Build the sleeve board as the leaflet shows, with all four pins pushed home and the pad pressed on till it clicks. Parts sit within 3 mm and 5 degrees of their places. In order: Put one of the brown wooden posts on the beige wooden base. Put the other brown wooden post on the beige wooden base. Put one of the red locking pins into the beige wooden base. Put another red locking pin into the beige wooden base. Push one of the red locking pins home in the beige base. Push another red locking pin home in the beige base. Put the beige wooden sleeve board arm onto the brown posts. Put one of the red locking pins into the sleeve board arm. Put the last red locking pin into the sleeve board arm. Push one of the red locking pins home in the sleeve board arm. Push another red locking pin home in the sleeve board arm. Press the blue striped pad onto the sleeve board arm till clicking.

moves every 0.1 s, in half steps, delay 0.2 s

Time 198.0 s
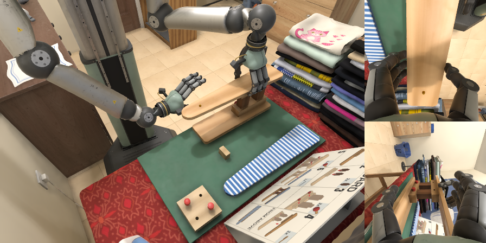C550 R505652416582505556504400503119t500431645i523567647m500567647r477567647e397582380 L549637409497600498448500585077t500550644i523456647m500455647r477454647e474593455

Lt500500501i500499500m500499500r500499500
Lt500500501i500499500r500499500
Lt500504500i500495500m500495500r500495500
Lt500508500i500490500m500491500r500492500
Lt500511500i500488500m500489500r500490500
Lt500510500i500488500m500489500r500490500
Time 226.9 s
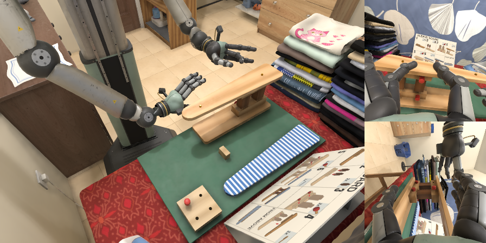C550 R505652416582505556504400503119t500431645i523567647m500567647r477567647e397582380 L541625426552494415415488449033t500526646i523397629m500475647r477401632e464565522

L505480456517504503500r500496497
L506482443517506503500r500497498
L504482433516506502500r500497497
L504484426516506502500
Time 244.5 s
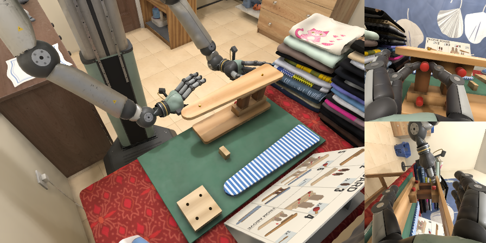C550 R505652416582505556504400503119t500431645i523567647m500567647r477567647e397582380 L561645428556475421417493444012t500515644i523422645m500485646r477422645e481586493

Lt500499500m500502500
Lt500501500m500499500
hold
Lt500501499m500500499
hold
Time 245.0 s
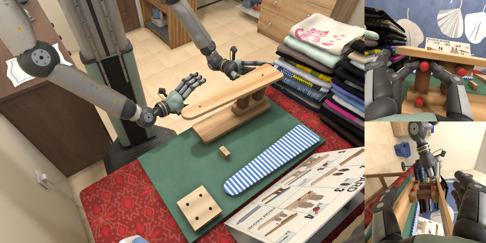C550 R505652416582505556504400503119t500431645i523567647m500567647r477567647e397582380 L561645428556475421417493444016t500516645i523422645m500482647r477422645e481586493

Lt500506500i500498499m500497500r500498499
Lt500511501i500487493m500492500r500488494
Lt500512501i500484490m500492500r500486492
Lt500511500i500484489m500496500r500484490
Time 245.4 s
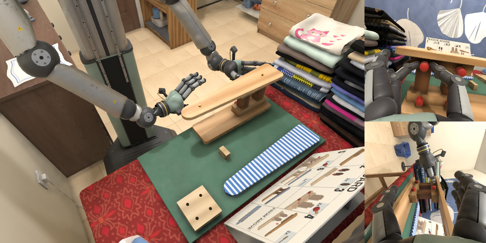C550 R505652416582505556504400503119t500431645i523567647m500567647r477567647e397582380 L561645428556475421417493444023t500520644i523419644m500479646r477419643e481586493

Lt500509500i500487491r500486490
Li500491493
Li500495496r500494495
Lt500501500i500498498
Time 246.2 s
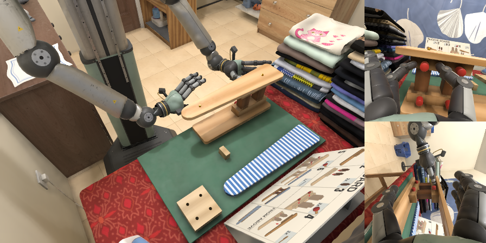C550 R505652416582505556504400503119t500431645i523567647m500567647r477567647e397582380 L561645428556475421417493444038t500531644i523401632m500475646r477398630e481586493

L484496520t500496500i500496496
L482498527
L482498527
L483496525
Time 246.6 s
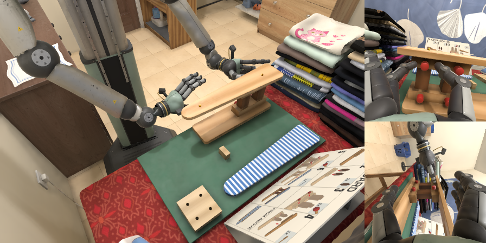C550 R505652416582505556504400503119t500431645i523567647m500567647r477567647e397582380 L559645431556475421417493444035t500528645i523401632m500475646r477398629e479585496

L487494520i500496496
L488494515
L491494511
Li500496496
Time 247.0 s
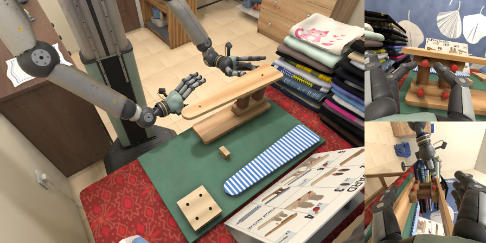C550 R505652416582505556504400503119t500431645i523567647m500567647r477567647e397582380 L556644436556475421417493444034t500527645i523401633m500475646r477398629e477583498

hold
hold
L499500498t500496500i500496496m500503500
L502504499t500494500m500504500
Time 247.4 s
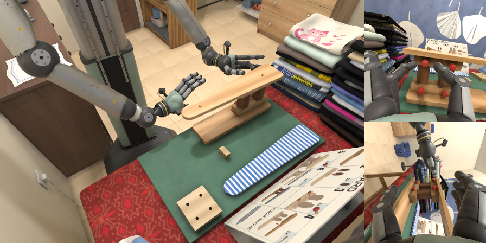C550 R505652416582505556504400503119t500431645i523567647m500567647r477567647e397582380 L556644437556475421417493444034t500527645i523402633m500475646r477398629e476583499

L503504498m500504500
L504502495t500494500m500504500
L503500493t500495500m500504500
L503498493t500495500m500504500
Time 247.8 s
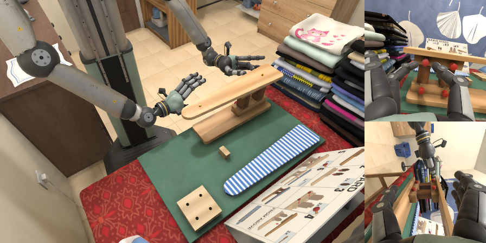C550 R505652416582505556504400503119t500431645i523567647m500567647r477567647e397582380 L556645436556475421417493444025t500522645i523402633m500479646r477398629e478584498

L503498493t500495500m500504500
L503498493t500495500m500504500
L503498493t500495500m500504500
L502498492t500495500m500504500
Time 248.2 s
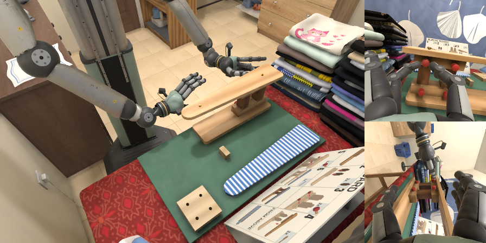C550 R505652416582505556504400503119t500431645i523567647m500567647r477567647e397582380 L558645435556475421417493444015t500516645i523402633m500483646r477398629e479584497

L502498492t500495500m500504500
L501498494t500495500m500504500
L502498496t500495500m500504500
L501498497t500496500m500505500
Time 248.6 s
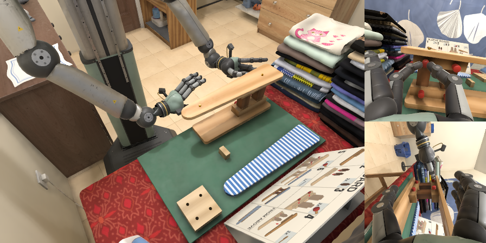C550 R505652416582505556504400503119t500431645i523567647m500567647r477567647e397582380 L559645433556475421417493444004t500510645i523402633m500489646r477398629e479585496

L501498497t500497500m500505500
Lm500505500
L499498498t500494497i500496497m500508496r500501501
L499498498t500493497i500498498m500509496r500502502
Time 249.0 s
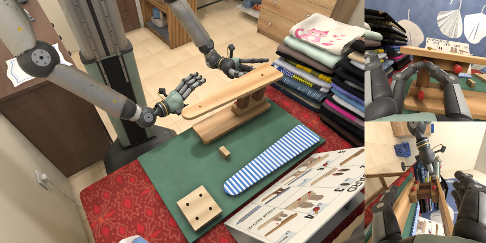C550 R505652416582505556504400503119t500431645i523567647m500567647r477567647e397582380 L559645432556475421417493444000t500508646i523402633m500492647r477398629e480585495

L501496497t500493497i500499499m500509496r500503503
L501496497i500501501r500504503
L501498497t500493497i500504503m500510496r500505504
Lt500492496m500511495r500505504
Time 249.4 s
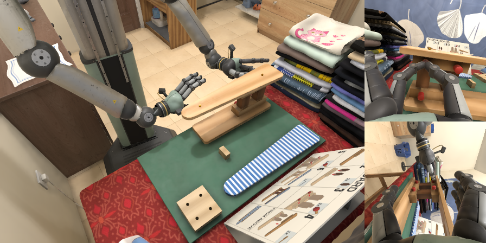C550 R505652416582505556504400503119t500431645i523567647m500567647r477567647e397582380 L560645431556475421417493444000t500506645i523400632m500493646r477400631e480585495

L501498497t500491496m500512494r500504503
Lt500490496i500504503m500513494r500505504
L501498494t500490495i500505503m500515493r500505503
L498498501t500489495i500505503m500516492r500504503
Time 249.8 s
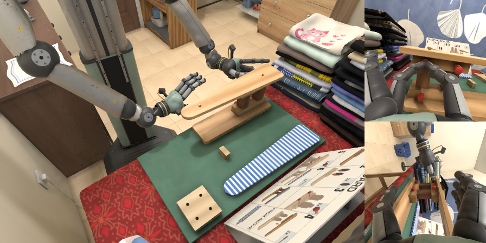C550 R505652416582505556504400503119t500431645i523567647m500567647r477567647e397582380 L560645431556475421417493444000t500506645i523405635m500493646r477406636e480585495

Lt500488494i500504503m500517491r500503502
Lm500518491r500502502
Lt500487493i500503502m500519490r500503502
Lt500486493m500520489
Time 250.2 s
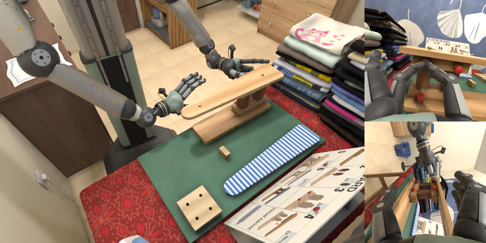C550 R505652416582505556504400503119t500431645i523567647m500567647r477567647e397582380 L560645431556475421417493444000t500506645i523410638m500494646r477410639e480585495

Lm500522488
L498498501t500485492i500504502r500503501
L496498505t500490495i500506503m500515493r500505502
L492498510i500507503r500506503
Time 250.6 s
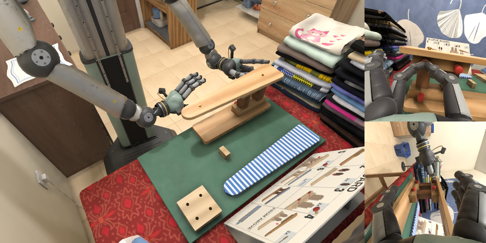C550 R505652416582505556504400503119t500431645i523567647m500567647r477567647e397582380 L560645431556475421417493444000t500506645i523413640m500494646r477413640e480585495

L486498514498498501500t500488494i500506503m500518491r500506503
L477498513498498504500t500486493m500521489
L468498502496498508500t500484491m500524486r500503502
L460496490494498509500t500482490i500502501m500527484r500502501
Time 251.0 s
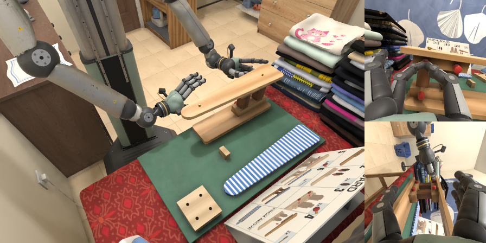C550 R505652416582505556504400503119t500431645i523567647m500567647r477567647e397582380 L558645433556475421418492444000t500506645i523420644m500493646r477419644e477584496

L451498480494496509500t500480489m500530482
L447498475492496510500t500479488m500531480
L448498472492496510500t500480488
L455498472494496509500
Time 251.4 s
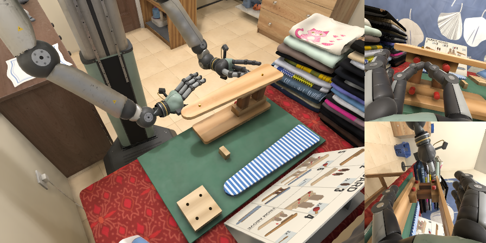C550 R505652416582505556504400503119t500431645i523567647m500567647r477567647e397582380 L549645430560476424420484442000t500505644i523422645m500494646r477422645e468584495

L466498474496498508500
L478498481496500505500
L489500491
hold
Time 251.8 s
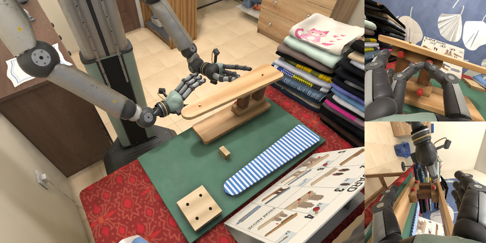C550 R505652416582505556504400503119t500431645i523567647m500567647r477567647e397582380 L541645424563477426423476441000t500505644i523422645m500494646r477422645e460584493

L498498501
hold
hold
L498498497
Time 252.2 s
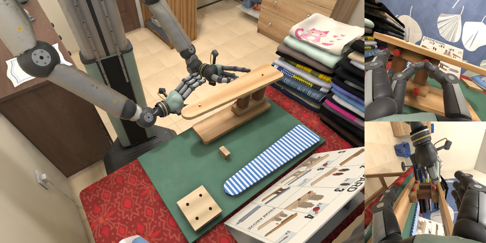C550 R505652416582505556504400503119t500431645i523567647m500567647r477567647e397582380 L541645424563477426423476442000t500505644i523422645m500494646r477422645e460584493

L500498493
L502498492
L503498493
L502498496
L501498497
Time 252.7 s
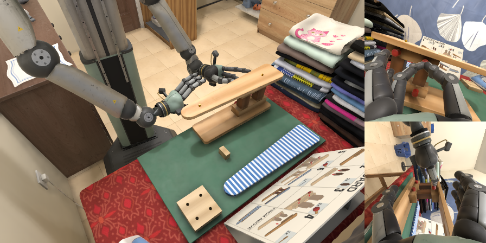C550 R505652416582505556504400503119t500431645i523567647m500567647r477567647e397582380 L541645422563477426422476442000t500505644i523422645m500494646r477422645e461585492

L501498497
L501498497
L501498497
hold
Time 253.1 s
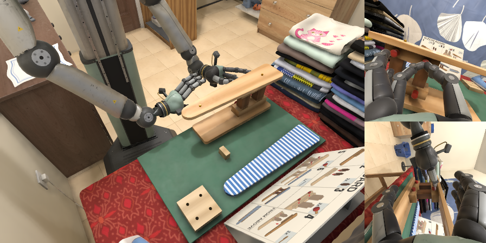C550 R505652416582505556504400503119t500431645i523567647m500567647r477567647e397582380 L542645421563477426422476442000t500505644i523422645m500494646r477422645e461585491

L501498497
hold
L501498497
hold
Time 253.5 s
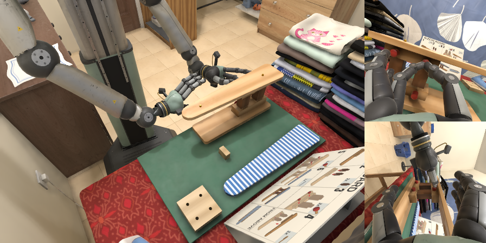C550 R505652416582505556504400503119t500431645i523567647m500567647r477567647e397582380 L542645420563477426422476442000t500505644i523422645m500494646r477422645e462585491

L501498497
L498498501
hold
hold
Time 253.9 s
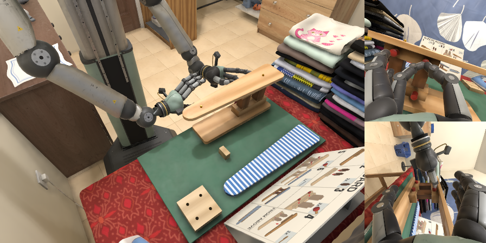C550 R505652416582505556504400503119t500431645i523567647m500567647r477567647e397582380 L542645420563477426422476442000t500504644i523422645m500493646r477422645e462585491

hold
hold
hold
L496498505t500484490i500498499m500527483r500498499
L492498510t500503498i500489495m500506494r500489495
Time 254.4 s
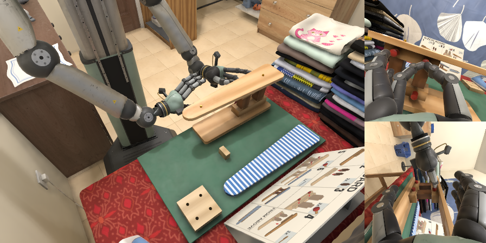C550 R505652416582505556504400503119t500431645i523567647m500567647r477567647e397582380 L543645420563477426422476442000t500504644i523422645m500493646r477422645e462585491

L488498518t500524502i500481489m500478501r500481489
L484498523t500537501i500479485m500470501r500482488
L483498525m500468502r500486489
L483496525m500480500r500491493
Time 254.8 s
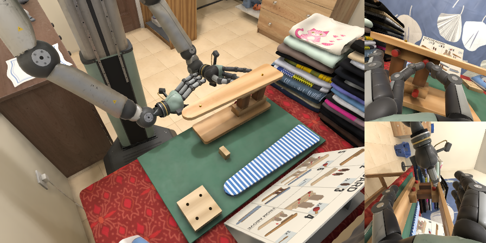C550 R505652416582505556504400503119t500431645i523567647m500567647r477567647e397582380 L541645424563477426423476442025t500521646i523406636m500479646r477406636e460584493

L486494522
L488492515i500499500
hold
Li500500501
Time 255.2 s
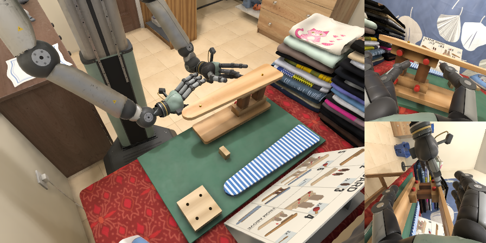C550 R505652416582505556504400503119t500431645i523567647m500567647r477567647e397582380 L538644428563477426422476442065t500542645i523397629m500460646r477397629e458583495

hold
hold
Lt500502500i500501500m500498500r500502501
Lt500510502i500506504m500490502r500508506
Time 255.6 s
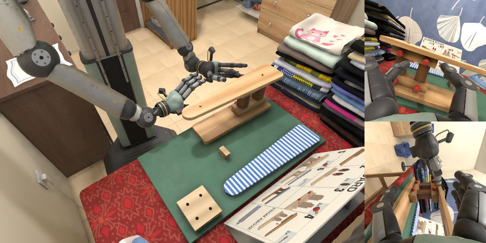C550 R505652416582505556504400503119t500431645i523567647m500567647r477567647e397582380 L538644428563477426422476442066t500543645i523399631m500459646r477397629e458583495

Lt500518503i500512509m500483502r500517512
Lt500527501i500517511m500473501r500523515
Lt500524499i500514508m500480500r500521512
Li500508503m500488498
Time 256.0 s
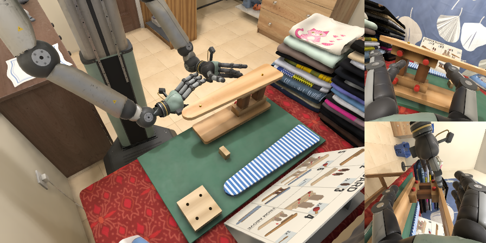C550 R505652416582505556504400503119t500431645i523567647m500567647r477567647e397582380 L538644428563477426422476442099t500559648i523414642m500442649r477412640e458583495

Lt500508498m500493498
Lt500504498
Li500496497r500501500
L497494502502500499500t500498499i500503498m500504500r500504500
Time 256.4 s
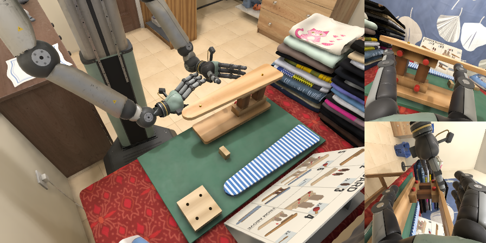C550 R505652416582505556504400503119t500431645i523567647m500567647r477567647e397582380 L538644428563477426422476442126t500574646i523426649m500427647r477425647e458583495

L497488502506502498500t500494500i500506498m500508500r500507500
L498480501511504498500t500491500i500510498m500510500r500509500
L499472503514506496500t500490500i500507498m500510500r500510500
L501468504516508492500t500491500i500507499m500510500r500510500
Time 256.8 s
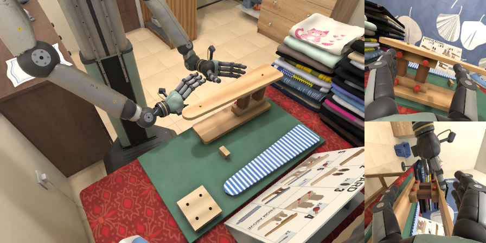C550 R505652416582505556504400503119t500431645i523567647m500567647r477567647e397582380 L538642428562479424421479442116t500569645i523434648m500435647r477433647e457581498

L501464504518510491500t500492499i500508499m500504499r500509499
L499464503521512491500t500494499i500504499m500503499r500503499
L499464503521512491500t500495500i500504500m500503500r500503500
L498464501521512491500t500499501i500503501m500504501r500503501
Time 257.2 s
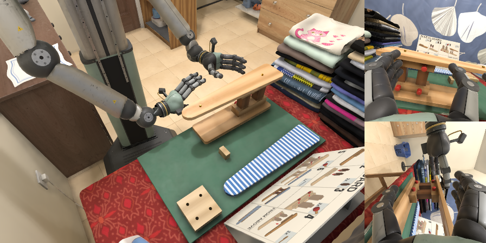C550 R505652416582505556504400503119t500431645i523567647m500567647r477567647e397582380 L538635428555487418417491445098t500559645i523443646m500443647r477444647e456575507

L498466501522512490500t500503500i500502500m500502500r500502500
L498468501522512490500t500500499
L498472501522510490500t500497500i500501500m500501500r500501500
L498474501524510489500t500487500i500506500m500506500r500505500
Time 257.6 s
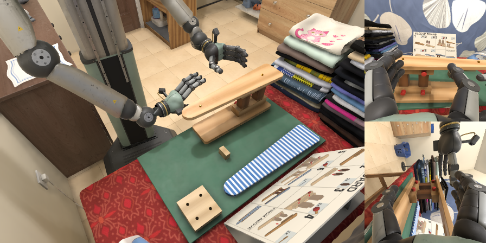C550 R505652416582505556504400503119t500431645i523567647m500567647r477567647e397582380 L538629428547498412412506453095t500559645i523446647m500446647r477446647e457568517

L499474498525512491500t500499500i500501500m500501500r500499500
L503474491525512491500t500500499i500499500m500498500
L509472482522512490500i500497500r500497500
L512474475521512488500t500502500m500498500r500499500
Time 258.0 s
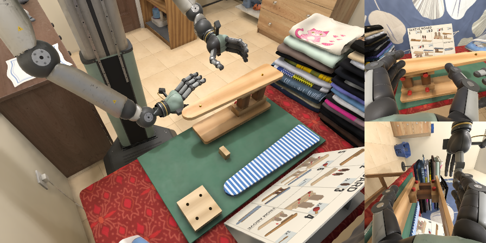C550 R505652416582505556504400503119t500431645i523567647m500567647r477567647e397582380 L539624427540511409409520463089t500554645i523448647m500448647r477447647e461561524

L515476468523512487500t500501500
L516476463523512487500
L517478457521512488500e553494511
L518480455521512488500
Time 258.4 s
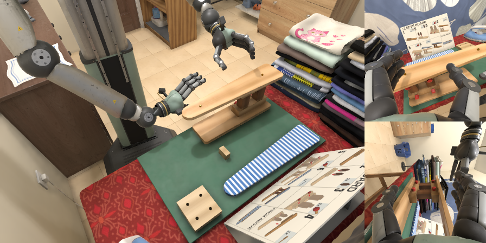C550 R505652416582505556504400503119t500431645i523567647m500567647r477567647e397582380 L542619421533523409409533475092t500556645i523446647m500446647r477446647e468559528

L520484453523510487500
L521486452523510487500
L518488452523510487500
L518492455523510487500
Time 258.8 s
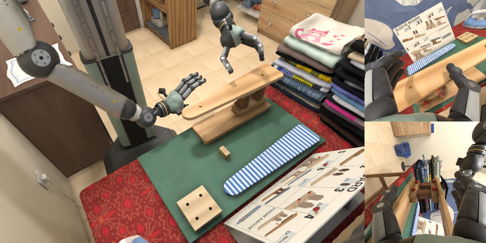C550 R505652416582505556504400503119t500431645i523567647m500567647r477567647e397582380 L547616411528536411411544489092t500556645i523446647m500446647r477446647e481559528

L518498455524510489500
L518500452526510488500
L520502451526510488500
L519506449524510489500
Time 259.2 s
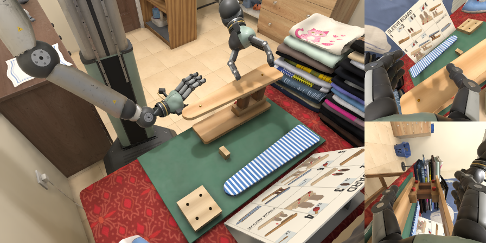C550 R505652416582505556504400503119t500431645i523567647m500567647r477567647e397582380 L552616400525549417415552505092t500556645i523446647m500446647r477446647e495562523

L520510446524510489500
L520512443525510491500
L520514443525510491500
L520516443525510491500
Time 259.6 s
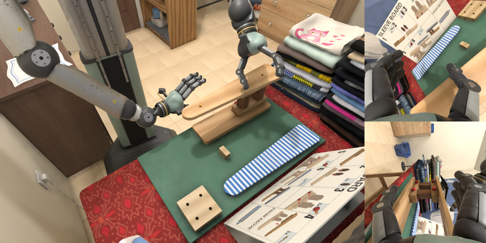C550 R505652416582505556504400503119t500431645i523567647m500567647r477567647e397582380 L557619389524561425420557521092t500556645i523446647m500446647r477446647e511565513

L518518447528510491500
L516518448529512493500
L517518450529512493500
L520522453528512496500
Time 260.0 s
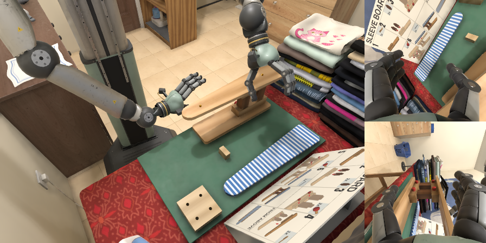C550 R505652416582505556504400503119t500431645i523567647m500567647r477567647e397582380 L561624377522574436426555538092t500556645i523446647m500446647r477446647e526566497

L518526455529512497500
L516534456531514499500
L516540456533514502500
L516544456532514505500
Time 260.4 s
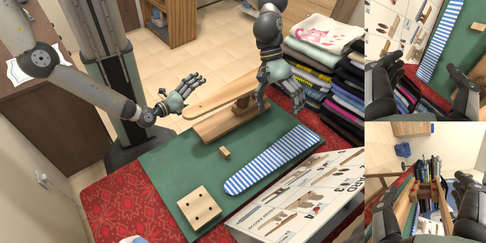C550 R505652416582505556504400503119t500431645i523567647m500567647r477567647e397582380 L566631367519586452432547556092t500556645i523446647m500446647r477446647e535567476

L514544460532512508500
L511546466532512508500
L510542475532512508500
L505538482533512510500
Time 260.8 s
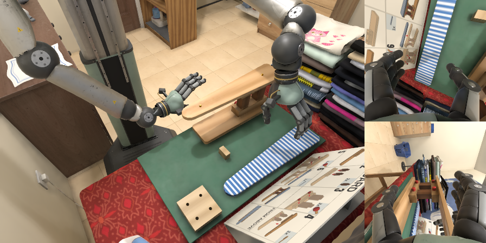C550 R505652416582505556504400503119t500431645i523567647m500567647r477567647e397582380 L570641359510595472436528572092t500556645i523446647m500446647r477446647e538566450

L504534488530512509500
L502532492526512507500
L501528494522510505500
L499520498515506504500
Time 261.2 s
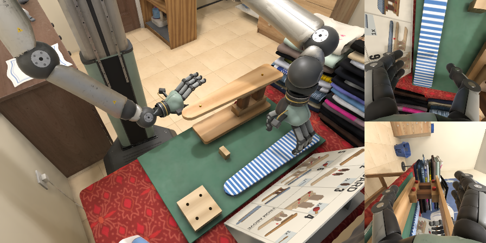C550 R505652416582505556504400503119t500431645i523567647m500567647r477567647e397582380 L571650355502600493443507582092t500556645i523446647m500446647r477446647e537559426

L498514504
L498508504502500499500
hold
L497496502
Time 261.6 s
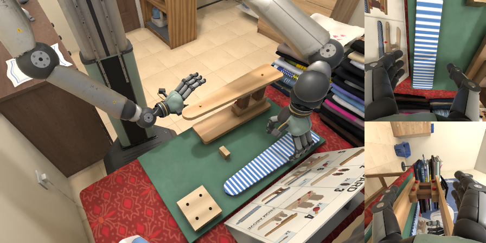C550 R505652416582505556504400503119t500431645i523567647m500567647r477567647e397582380 L571654355499600500445500583092t500556645i523446647m500446647r477446647e535554416

hold
hold
hold
hold
L495496503
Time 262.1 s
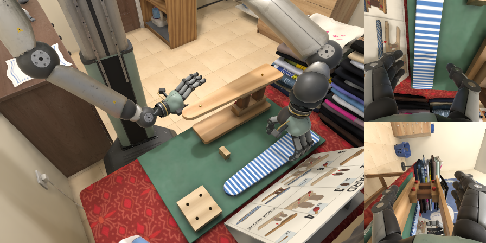C550 R505652416582505556504400503119t500431645i523567647m500567647r477567647e397582380 L572654355500600500445500583092t500556645i523446647m500446647r477446647e534554416

hold
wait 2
R498502501 L497500502
R498516501e504516502 L497512502e498512494
R497532502e503534501 L495530503e498530494
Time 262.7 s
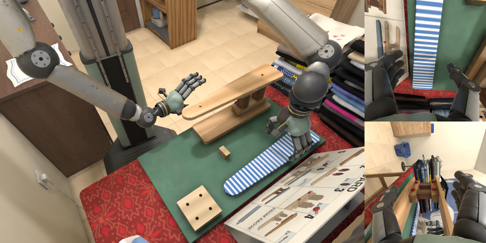C550 R505652416582505556504400503119t500431645i523567647m500567647r477567647e397582380 L571654355500600500445500583092t500556645i523446647m500446647r477446647e534554416

R496546501e503544505 L497544502e497540492
R497548499e511544512 L498548501e495538489
R498546501e509542511 L497544502e495538489
R498536501e501540497 L497534502e499538496
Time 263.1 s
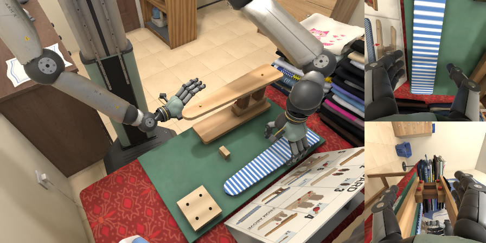C550 R505661416582505556504400503119t500431645i523567647m500567647r477567647e398591382 L571664355500600500445500583092t500556645i523446647m500446647r477446647e534562415

R498520501e492532484 L497518502e503534501
hold
hold
L495496503
